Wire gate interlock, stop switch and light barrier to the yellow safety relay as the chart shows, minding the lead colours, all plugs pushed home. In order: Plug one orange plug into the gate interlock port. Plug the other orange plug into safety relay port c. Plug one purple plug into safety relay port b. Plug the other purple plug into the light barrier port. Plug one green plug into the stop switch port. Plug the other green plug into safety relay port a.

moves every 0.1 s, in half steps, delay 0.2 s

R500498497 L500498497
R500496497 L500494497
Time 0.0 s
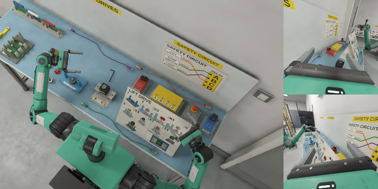C566 R558826360448507585583479552110e578905271 L423846455600507497496509400110e352904390

R500486497e500488500 L500486497e500486500
R500474497e497474500 L499474499e500474500
R500462497e497462500 L499462499e500462500
R499452496e503456503 L500452497e500456503
R499442499e510448505 L500442497e497450508
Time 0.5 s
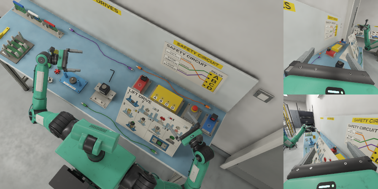C566 R558822360448507585583479552110e578902271 L423842455600507497496509400110e352901390

R499448499e507450502 L500446497e497452506
R500456497e500456500 L500454497e500456503
R499458496e497460500 L499458496e501460499
R500456497e499458501 L499456496e501458501
R500456497e500458503 L499456499e500456500
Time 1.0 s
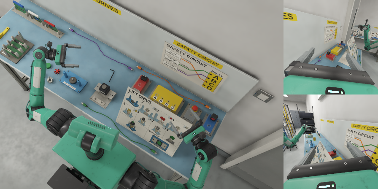C566 R558810360448508585583479552110e579890272 L423829455600507497496509400110e351889391

R500456497e499458501 L499456499e500456503
R500456497e500458500 L500456497e500456500
R500456497e500458500 L500454497e501458501
R500456497e500456500 L500454497e500456503
R500458497e499458501 L500458497e500458500
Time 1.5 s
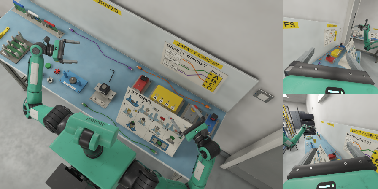C566 R558798360448508585583479552110e579879272 L423818455600507497496509400110e351878391

R497458497e499460501 L500458497e500458500
R497458497e497460500 L499458496e500458500
R500466497e492464497 L499464496e503462497
R500478497e490476495 L500478497e503472494
L499490499
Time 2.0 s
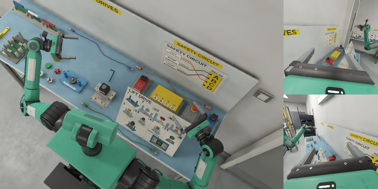C566 R558787360448508585583479552110e579867272 L423807455600507497496509400110e351867391

L499496499
hold
R500496497
hold
hold
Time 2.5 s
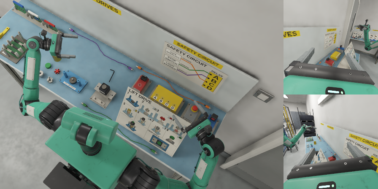C566 R558786360448507585583479552110e578864271 L423805455600507497496509400110e352863390

L501498499
L507500505503498500500
L512500511508494500500
L519502518513492502500
L523502525515490502500
L528504531520486504500e506498513
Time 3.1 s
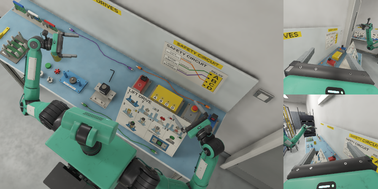C566 R558785360448507585583479552110e578864271 L425806457600508499499512401110e352863390

L534504537525484504500e506498513
L539504543531482504500e509498516
L542504549535480506500e513498518
L546502550539480508500e516498521
L548498553546478509500e516498523
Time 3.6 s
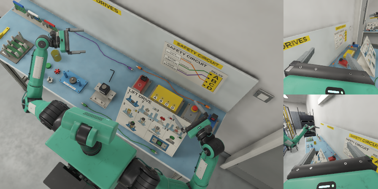C566 R558785360448507585583479552110e578864271 L434807468598510515511534407110e354863394

L551494553553476511500e517498525
L553488552559474514500e517496525
L554480548566474516500e519496526
L556472541573474518500e521494529
L559462533580474519500e523494531
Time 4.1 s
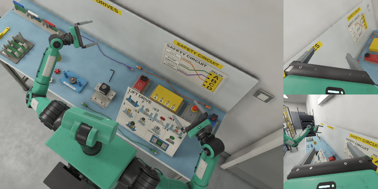C566 R558785360448508585583479552110e578864271 L448807482592507538521574436110e359862400

L560450521587476521500e523492531
L562442506592476521500e524492532
L567432488598476522500e527490532
L572424467605476521500e529490535
L578414443611476518500e534488537
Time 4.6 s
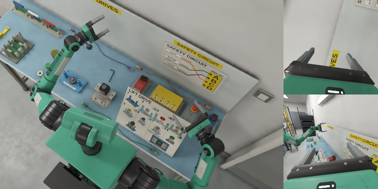C566 R558785360448507585583479552110e578864271 L464796489582485555511599511110e364861408

L582410415614478513500e536486540
L585402385616482506500
L586402357619486497500
L584402337617492489500
L575412324611496483500
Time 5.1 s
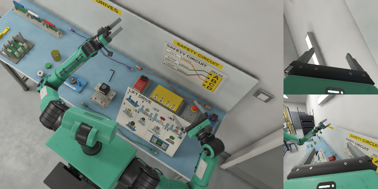C566 R558785360448507585583479552110e578864271 L486772468576444533491541591110e374858417

L564428318603502479500e577460557
L554446316597506476500
L547464314596510475500
L539486311595512473500
L532512315595514473500e578432548
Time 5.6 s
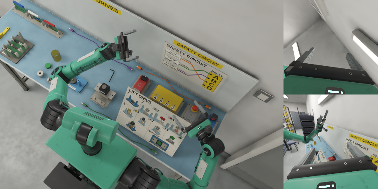C566 R558785360448507585583479552110e578864271 L504753422562429467488450586110e394849432

L524538324595516473500e576428542
L518560341596518475500e570420539
L512580359596522475500
L510594383595524476500
L506606408594524479500
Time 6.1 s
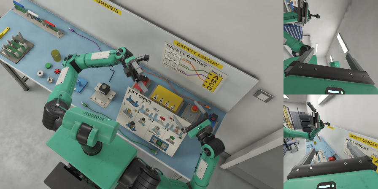C566 R558785360448507585583479552110e578864271 L511762376539470413475405521110e414832443

L504612437591524482500e554402518
L502614463590526483500e552400512
L500610492587528486500e546406506
L501602516585526490500e544406501
L500590535582524493500e537404496
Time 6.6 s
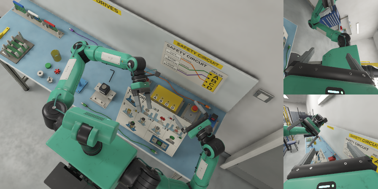C566 R558785360448507585583479552110e578864271 L513791358517543411454424454110e429808449

L500576551578524497500e530408494
L500560565575522499500e529416490
L498546572571520501500e528426486
L498532578566518502500e519424485
L499518579561516504500e519430483
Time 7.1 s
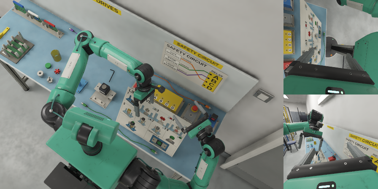C566 R558785360448507585583479552110e578864271 L514813370505591459437471428110e439785448

L498504578558512507500e516434482
L498496572554510505500e514442482
L495490566548508505500e511450482
L494484559541506506500e508454482
L493480549535506506500
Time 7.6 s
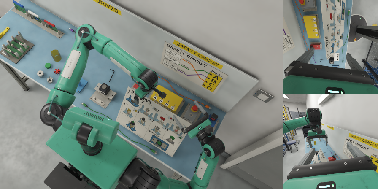C566 R558785360448507585583479552110e578864271 L515816391498599511428506431110e443767443

L495480542531504504500
L494482535525502504500
L494484527520502504500
L496488517514502504500
L497492508
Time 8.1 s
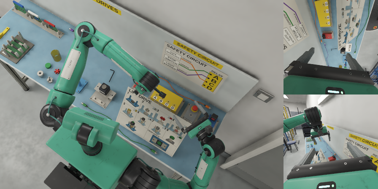C566 R558785360448507585583479552110e578864271 L514812403495592538424521438110e444757439

L497496503503500500500
L496498501
hold
hold
hold
hold
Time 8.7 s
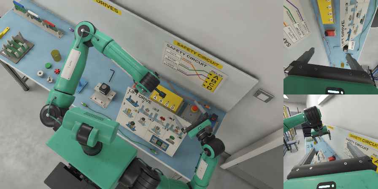C566 R558785360448507585583479552110e578864271 L514810405494590543424524440110e444754438

L494498497
L493498498
L493498498
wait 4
R494498500500500497500
R491498502499498493500
R488498505495496488500e523476498
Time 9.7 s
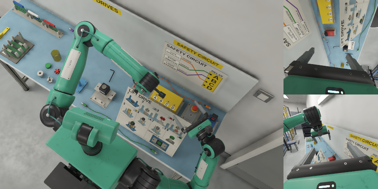C566 R558785360448507585583479552110e578864271 L513810404494590543424524440110e444754438

R485500508494494484500e533464495
R484502509492492480500e540456493
R484504509491492476500e546448494
R487506509487492471500e550436490
R490510507485492468500e553426484
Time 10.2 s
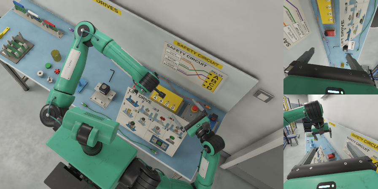C566 R556786362446517582578472556110e585858270 L513810404494590543424524440110e444754439

R497514503483492467500e552418477
R504518499482494465500e548412470
R516520494481496464500e544404462
R526524487478498464500e538398455
R538524479475500463500e531396445
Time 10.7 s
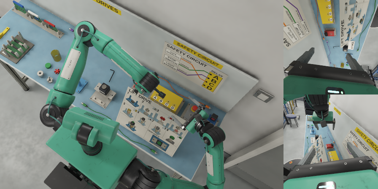C566 R555790363450544575563460566110e598837265 L513810404494590543424524440110e444754439

R550522468476502465500e517396439
R562522458475506466500e506398430
R571520447473510470500e495402423
R580516436474512475500e484414420
R583512425477514478500e472422415
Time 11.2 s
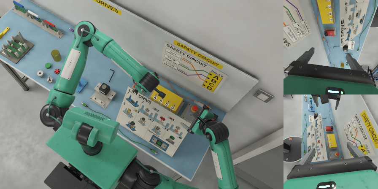C566 R568797357469572562551458575110e604810249 L514810404494590543424524440110e444754439

R581508413478518482500e462436410 L497498500
R578506405479520486500
R573508396481520491500e447456415
R565508393482520495500e440472419 Le503506500
R555510391487520498500e439490423
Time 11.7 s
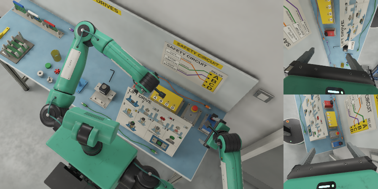C566 R590800336491588547555464576110e595789225 L514810404494590543424524440110e444754439

R546512393490520501500e437496430
R536516397493520504500e435504435
R526516406494518505500e442512445
R517518414495516507500e446518452
R509520424498512507500e447514459
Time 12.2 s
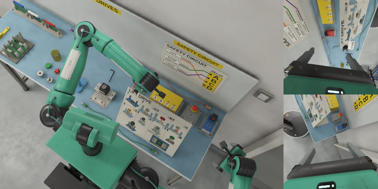C566 R604804308499592539568472568110e577785204 L514810404494590543424524440110e444755439

R506520435498510507500e456518467
R503516446500510506500e466518477
R499512460501508504500e473512482
R497510473500504503500e479512489
R497504484500502503500
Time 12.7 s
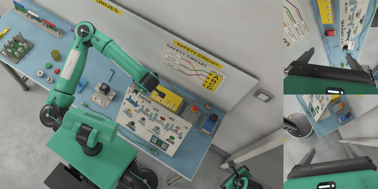C566 R608810289497593538577478560110e563790193 L514810404494590543424524440110e444755439

hold
hold
hold
hold
hold
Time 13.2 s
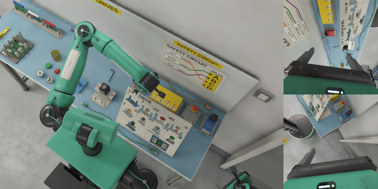C566 R608811285496592538579479558110e560792191 L514810405494590543424524440110e444755439

R493496498
hold
R494496500
hold
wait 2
B502503505
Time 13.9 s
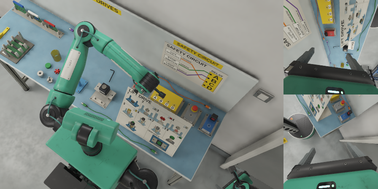C566 R607811285496592538579479558110e560792191 L514810404494590543424524440110e444755439

B507511518
R494496503 B514522536
B519531551
B523538561
R493496507499500499500 B525542566
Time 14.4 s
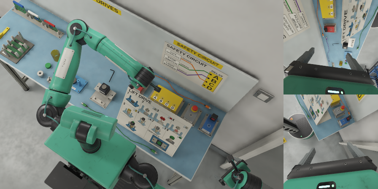C566 R606811301493592539574479563110e564792202 L504810414491590543428524434110e435755443

B524540565
B522536559
B517528546
R503500489 B511519531
hold
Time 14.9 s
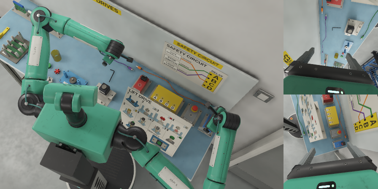C566 R590811359486593535558479579110e573792251 L465810447482590539445524420110e393755457

hold
hold
hold
hold
hold
